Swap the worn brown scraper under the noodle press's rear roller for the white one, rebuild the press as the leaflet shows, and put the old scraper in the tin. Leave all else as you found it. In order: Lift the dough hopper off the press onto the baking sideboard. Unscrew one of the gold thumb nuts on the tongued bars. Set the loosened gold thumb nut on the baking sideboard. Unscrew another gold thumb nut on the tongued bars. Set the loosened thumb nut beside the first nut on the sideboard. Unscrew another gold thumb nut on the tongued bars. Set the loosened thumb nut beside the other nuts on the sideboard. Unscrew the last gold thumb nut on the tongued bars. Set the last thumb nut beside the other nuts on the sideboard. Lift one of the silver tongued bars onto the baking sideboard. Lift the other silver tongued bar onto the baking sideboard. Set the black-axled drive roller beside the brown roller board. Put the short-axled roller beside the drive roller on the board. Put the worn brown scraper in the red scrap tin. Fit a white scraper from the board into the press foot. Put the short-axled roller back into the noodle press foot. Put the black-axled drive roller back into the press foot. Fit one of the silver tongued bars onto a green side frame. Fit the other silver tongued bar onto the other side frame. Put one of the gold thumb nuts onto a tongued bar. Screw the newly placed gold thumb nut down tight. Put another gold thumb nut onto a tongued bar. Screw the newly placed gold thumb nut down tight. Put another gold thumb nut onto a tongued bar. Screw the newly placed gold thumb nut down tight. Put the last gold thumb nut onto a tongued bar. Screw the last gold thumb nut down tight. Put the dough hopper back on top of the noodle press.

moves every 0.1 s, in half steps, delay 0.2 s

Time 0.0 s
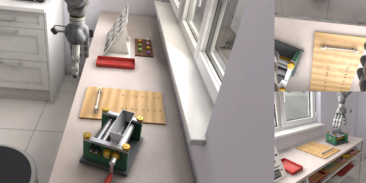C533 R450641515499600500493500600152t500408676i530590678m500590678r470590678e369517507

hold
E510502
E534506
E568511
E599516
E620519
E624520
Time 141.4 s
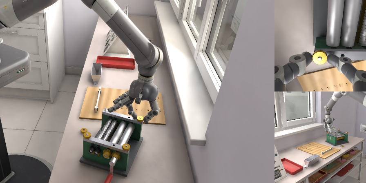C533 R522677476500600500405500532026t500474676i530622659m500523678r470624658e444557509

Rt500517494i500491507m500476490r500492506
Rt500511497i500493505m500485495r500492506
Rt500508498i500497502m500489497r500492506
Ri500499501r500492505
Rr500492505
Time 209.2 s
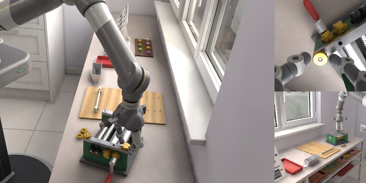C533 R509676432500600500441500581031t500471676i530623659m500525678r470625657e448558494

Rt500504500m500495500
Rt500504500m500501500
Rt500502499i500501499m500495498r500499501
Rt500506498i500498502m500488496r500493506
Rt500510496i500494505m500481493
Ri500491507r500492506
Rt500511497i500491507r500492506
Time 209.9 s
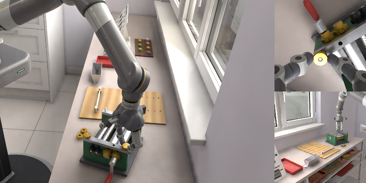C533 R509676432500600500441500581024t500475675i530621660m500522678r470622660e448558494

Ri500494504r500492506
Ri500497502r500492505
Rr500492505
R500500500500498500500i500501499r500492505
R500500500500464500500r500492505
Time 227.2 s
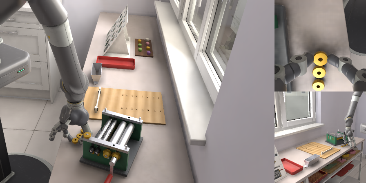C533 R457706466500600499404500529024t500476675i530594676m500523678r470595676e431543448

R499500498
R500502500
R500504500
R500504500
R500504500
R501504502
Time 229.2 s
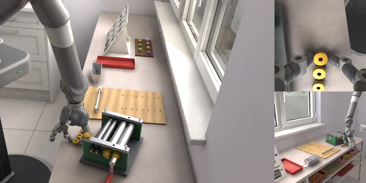C533 R457707466500600499404500529028t500474676i530594676m500525678r470595676e432544449

Ri500516491r500516491
Rt500496500i500517491r500520488
Ri500516490r500519488
Ri500514490r500515489
Ri500513490r500509493
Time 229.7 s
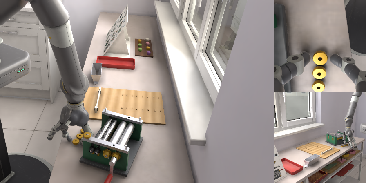C533 R457707466500600499404500529039t500468676i530609668m500530678r470611667e432544449

Rr500506495
Ri500505496r500504497
hold
Ri500501499
hold
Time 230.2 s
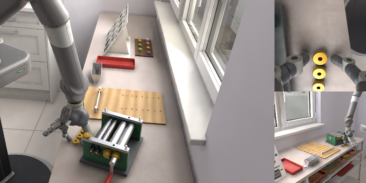C533 R457707466500600499404500529040t500467676i530624657m500530678r470625657e432544449

hold
R500484500
R500464500
R498438499
R500418500
R500416500
R500424500
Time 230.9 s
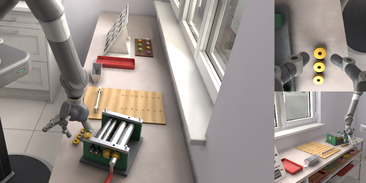C533 R457697466500600499404500529040t500467676i530624657m500530678r470625657e420535446

R502432499500504500500
R503440497500514500500
R512448491501546502500
R522456484502580501500
R524468483502598499500
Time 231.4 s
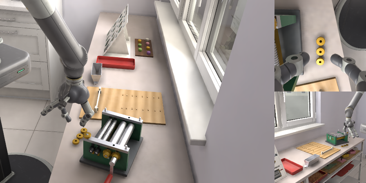C533 R458676465500600498411501545040t500467676i530624657m500530678r470625657e405525447

R516480483500602500500
R512490484500596500500
R511496487500590500500
R509496487500590500500
R507496488500588500500
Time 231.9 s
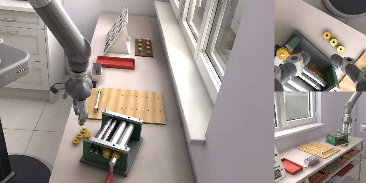C533 R461671462499600500475500597040t500467676i530624657m500530678r470625657e404522453

R505496488500588500500
R505496488500588500500
R505496488500588500500
R505498488500588500500
R505498488500588500500
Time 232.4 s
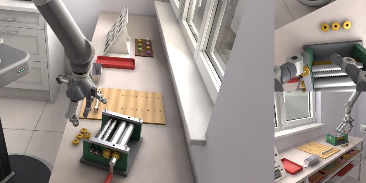C533 R463670458499600500565500576040t500467676i530624657m500530678r470625657e405521459

R503498489500590500500
R501498489500590500500
R503498489500588500500
R503498489500588500500
R504498491500588500500
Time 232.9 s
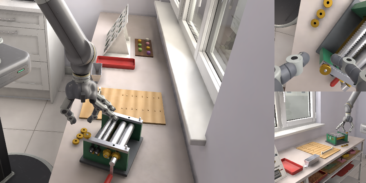C533 R464669456500600501600500508040t500467676i530624657m500530678r470625657e407520464

R502498491498588501500
R502498491498590501500
R504498493500590500500
R504498491499588498500
R502500491499588498500
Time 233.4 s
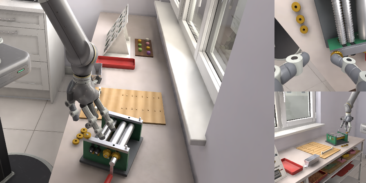C533 R466669453500600501564501423040t500467676i530624657m500530678r470625657e409521469

R502500491500588500500
R504500491500588500500
R504500491500588500500
R504500491500588500500
R504500493500590500500
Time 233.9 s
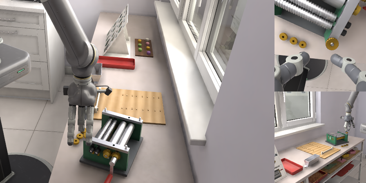C533 R467669451501600500491500400040t500467676i530624657m500530678r470625657e411521474

R504498493498590501500
R504498493498588501500
R506500492500588500500
R506502490500588500500
R506504492500588500500
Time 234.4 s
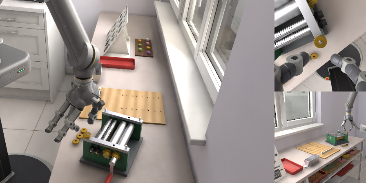C533 R469669448500600500413500450040t500467676i530624657m500530678r470625657e415523481

R507506494500590500500
R508510492498590501500
R508512492498588501500
R508514492500588500500
R507514494500584500500e531528539
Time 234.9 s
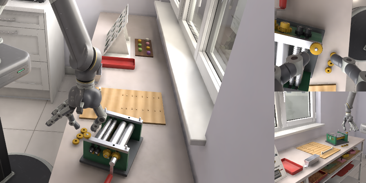C533 R470670445500600499403500526040t500467676i530624657m500530678r470625657e421527489

R507512494500564500500e529528546
R506506498498538499500e522524542
R501502498498518499500
R498502499500504500500
hold
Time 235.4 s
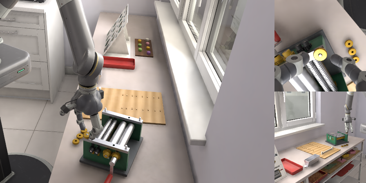C533 R472673444500600499436501577040t500467676i530624657m500530678r470625657e427533498

hold
R501506502m500499500e504508507
R501512502t500503499i500499501m500494498r500498501
R501514502t500502500i500501500m500498500r500499500e514514513
R500514500t500504499i500498501m500494498r500499501
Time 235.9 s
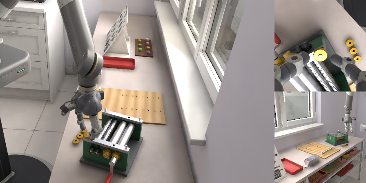C533 R472674444499600499435500576039t500467676i530624657m500530678r470625657e428535499

Rt500499501i500500499m500501501r500502499
Rt500500501m500502501
Ri500503497m500503501
Ri500503497
Rt500505500i500505496m500495500
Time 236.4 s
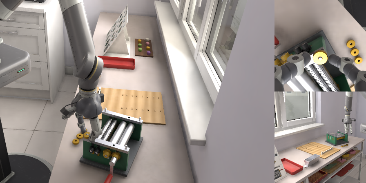C533 R472676444500600499435500576036t500469676i530620661m500528678r470625657e430536500

Rt500506500
Rt500506500m500495500
Rt500506500m500495500
Rt500501500m500499500
Rt500507497i500500499m500489496r500498502
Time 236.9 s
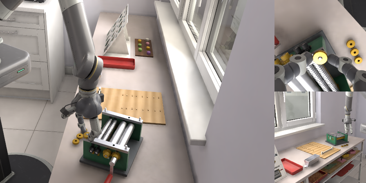C533 R472676444500600499435500576026t500475677i530623659m500524679r470625657e430536500

Rt500514494i500496503m500478491r500495505
Rt500520492i500493506m500471487r500491508
R500500500i500493505r500491507
Ri500495504m500472488r500492506
Ri500495503r500492506
Ri500493504r500492505
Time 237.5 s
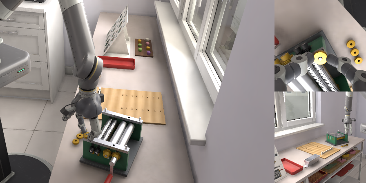C533 R472677444500600499435500576022t500476675i530613667m500522677r470614665e430536500

Ri500495503r500492505
R500500500500494500500i500493504
R500500500500456500500i500493504r500494504
R498500501500414500500
R500500500500396500500i500495502r500495502
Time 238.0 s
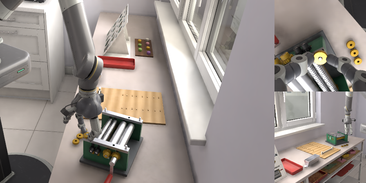C533 R472677444500600499419500559022t500476675i530602673m500522677r470604673e429535498

R500500500500392500500i500496502r500499500
R500500500500394500500
R500500500500394500500i500496502r500497501
R500500500500394500500
R500500500501394502500
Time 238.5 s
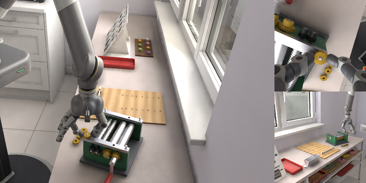C533 R472677445501600499405500470022t500477675i530597676m500522677r470600674e425530486

R500500500501394502500r500496502
R500500500502394499500
R500500500502394499500
R500500500500394500500
R500500500500394500500
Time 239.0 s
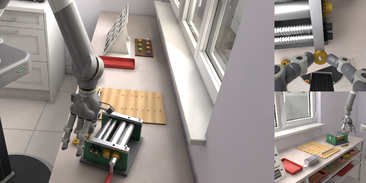C533 R472677445501600500477500403022t500477675i530595677m500522677r470595677e421527475

R500500500500396500500
R502500499500396500500
R502500499501400502500
R500500500501424502500
R501498502500446500500
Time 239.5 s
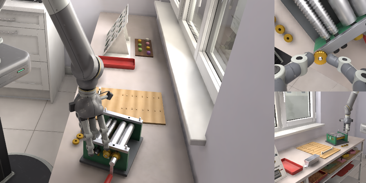C533 R472676445500600500571500429022t500477675i530595677m500521677r470594677e418527465

R501498502502434499500
R500498500502412499500
R500498500500402500500
R501498502500398500500
R501500502500398500500
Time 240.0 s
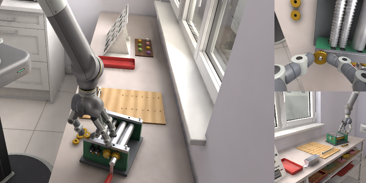C533 R471676445500600500600500507022t500477675i530595677m500521677r470594677e416527459

R500500500500400500500
R501500502500398500500
R501500502500398500500
R500500500500400500500
R501500502500398500500
